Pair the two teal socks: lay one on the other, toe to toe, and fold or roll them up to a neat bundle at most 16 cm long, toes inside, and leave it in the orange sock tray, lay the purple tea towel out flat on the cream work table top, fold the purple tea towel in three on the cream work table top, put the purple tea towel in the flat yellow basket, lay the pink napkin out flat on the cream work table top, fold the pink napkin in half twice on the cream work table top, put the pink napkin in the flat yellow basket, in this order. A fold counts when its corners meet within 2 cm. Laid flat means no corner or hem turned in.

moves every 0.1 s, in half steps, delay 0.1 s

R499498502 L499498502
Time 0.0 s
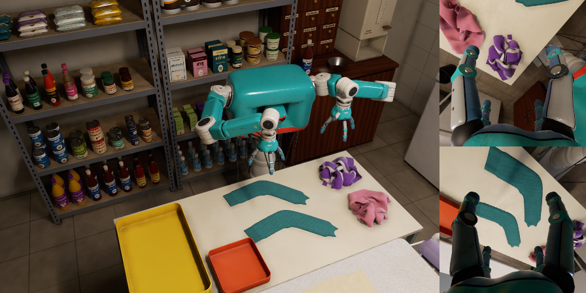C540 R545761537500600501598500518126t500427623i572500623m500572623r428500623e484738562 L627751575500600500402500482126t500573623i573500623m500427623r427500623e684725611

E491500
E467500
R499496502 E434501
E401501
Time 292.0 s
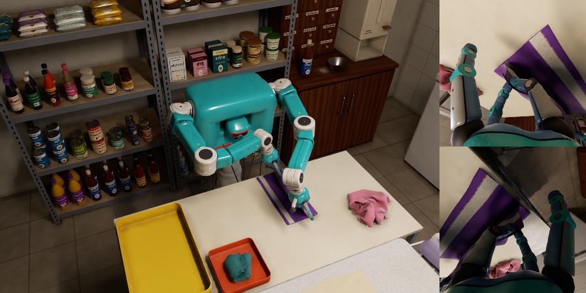C540 R560808576531594513588467534000t500496623i575500622m500509626r424500621e481757533 L584808514531594511412533466000t500503623i576500622m500492624r425500622e590750576

R478528496497500510500 L480528496495500509500
R484528497498500508500 L483526495495500509500
R488528499496500505500 L487526496498500508500
R490526499496500505500 L488524499498502506500
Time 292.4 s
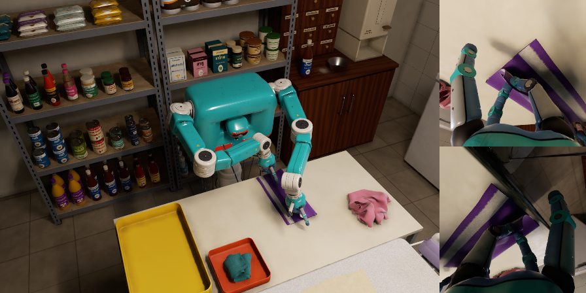C540 R555814575525596511590473535000t500496623i575500622m500509626r424500621e480759533 L580815512525596509410527465000t500503623i576500622m500492624r425500622e588754576

R494520500 L492518500
R498512499499500504500 L496512499498500501500
R498504499
hold
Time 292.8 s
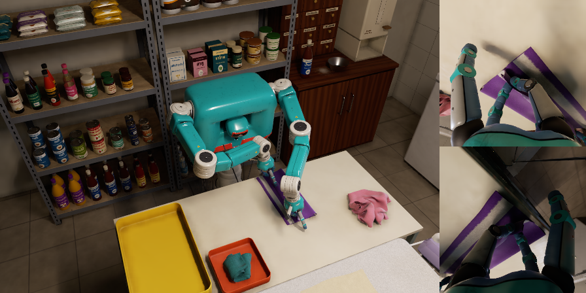C540 R554819574522597509591476535000t500496623i575500622m500509626r424500621e480761533 L578819512523597508409524465000t500503623i576500622m500492624r425500622e586756576

R499498502
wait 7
R499492502 L499492502499500502500
R499486502 L499486502
R500480500499500502500 L499480502499500502500
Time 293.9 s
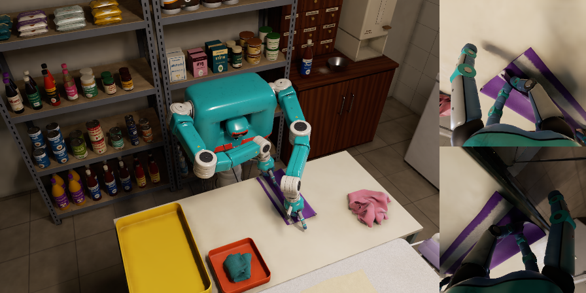C540 R554819574522597509590476535000t500497623i575500622m500509626r424500621e480761533 L578819512523597508409524465000t500503623i576500622m500492624r425500622e586756576

R498480499499500504500 L498480501499500504500
R498484501499500504500 L498482501499500504500
R497488503497500503500 L496488501499500504500
R494496500497500503500 L492494498499500504500
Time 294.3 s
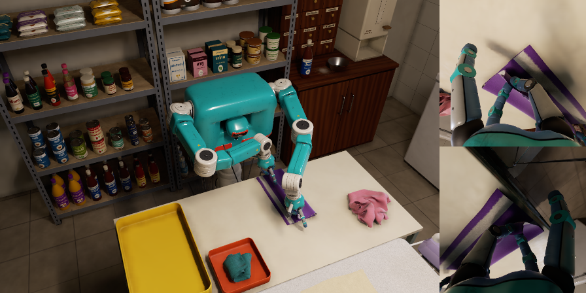C540 R554815574520598509591479535000t500497623i575500622m500509626r424500621e481758533 L578815511520598507409521465000t500503623i576500622m500492624r425500622e589754576

R490502497498500506500 L490500497499500504500
R488508497498500506500 L490506499497500503500
R488510497499500504500 L490510499496500505500
R492510500499500504500 L492512500
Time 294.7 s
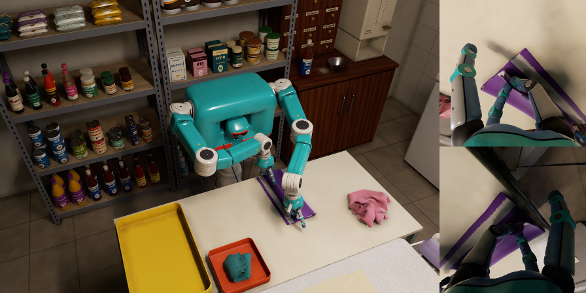C540 R552816573516598507592482536000t500497623i575500622m500509626r424500621e481758533 L576816511517598506408518465000t500503623i576500622m500492624r425500622e588755576

R496510501 L494512500499500502500t500486491
R498508501 L498508501499500502500
R498504501499500502500 L500504500
R499500502
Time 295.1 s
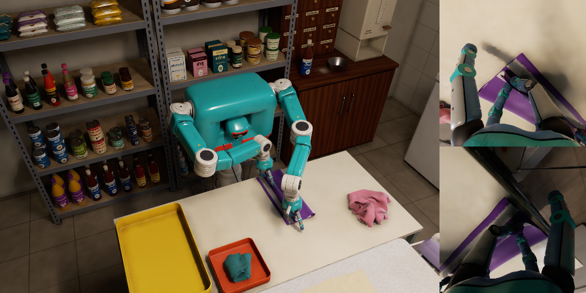C540 R551819573515599507592484536000t500496623i575500622m500509626r424500621e481759533 L575819510515599505408516465000t500503623i576500622m500492624r425500622e588756576

hold
R499498502
hold
L499496502
hold
Rt500512492i502500499m500477485r498500500 Lt500488492i501500499m500519487r498500499
Rt500503496i510500495m500488491r490500495 Lt500498496i509500495m500509493r491500495
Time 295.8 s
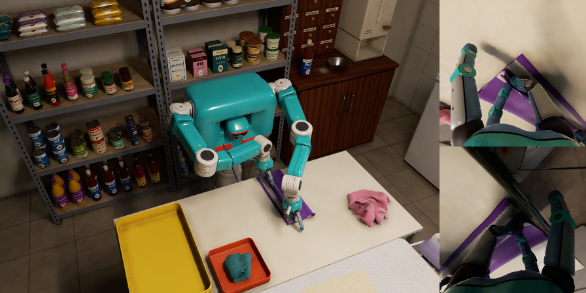C540 R551819573514599507592484536000t500496623i575500622m500509626r424500621e481759534 L575819510515599505408516465000t500503623i576500622m500492624r424500622e587757576

Rt500492499i512500494m500501496r488500493 Lt500508499i515500491m500497498r486500492
Rt500488501i514500491m500506498r487500491 Lt500512501i515500491m500492500r484500490
Rt500488501i510500493m500508499r488500491 Lt500512501i511500492m500491501r487500491
Rt500493501i505500496m500507501r491500493 Lt500506501i508500494m500493501
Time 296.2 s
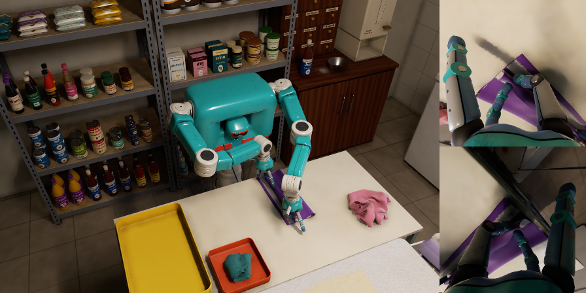C540 R551819573514599507592484536010t500488623i589500615m500511622r411500614e481759534 L575819510515599505408516465010t500513623i591500613m500488622r410500613e587757576

Rt500498500i504500496m500503500 Lm500497500
Ri504500497m500501500 Lt500499500r498500498
Rt500501500i504500496
Li502500498
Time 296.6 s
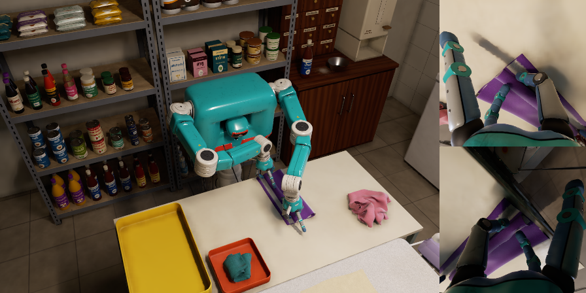C540 R551819573514599507592484536019t500484623i594500611m500516623r404500609e481759534 L575819510515599505408516465018t500516623i595500610m500484623r404500609e587757576

Ri502500498
hold
Li502500498
L498496501499500502500
R496496501498500501500
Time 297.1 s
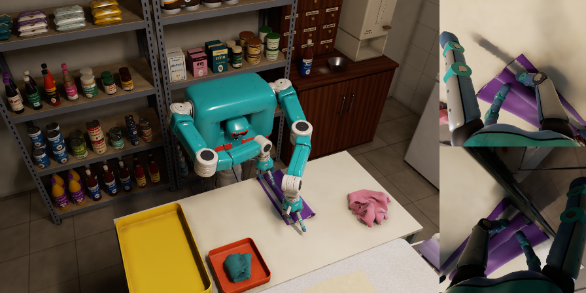C540 R551819573514599507592484536018t500484623i596500608m500516623r404500609e481759534 L575819510515599505408515465018t500516623i594500610m500484623r404500608e588756576

R494496500497500503500e504488501 L496496501499500504500
R492496500498500506500 L492496498496500505500
R492496498498500506500 L490496497496500507500
R490498497498500508500 L488496499498500508500
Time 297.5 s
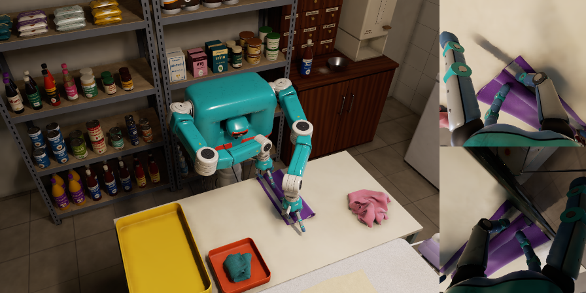C540 R550819573511599505593488536018t500484623i596500608m500516623r404500609e481757534 L574819510512599504407512464018t500516623i594500610m500484623r404500608e588756576

R490496497496500507500 L488496499498500508500
R488496497496500507500 L486496498498500506500
R487496496498500508500 L487496496496500505500
R485498495498500506500 L485496495496500507500
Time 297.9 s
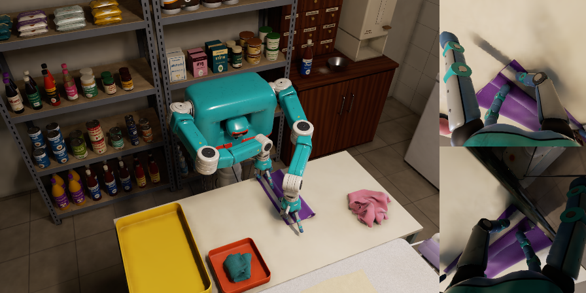C540 R547818572506600503593494536018t500484623i596500608m500516623r404500609e482756534 L571819509507600502407507464018t500516623i594500610m500484623r404500608e588756577

R483498495498500506500 L487498496498500508500
R483498495496500505500 L484498497498500506500
R484498497496500505500 L484496497498500506500
R488498499 L490496497
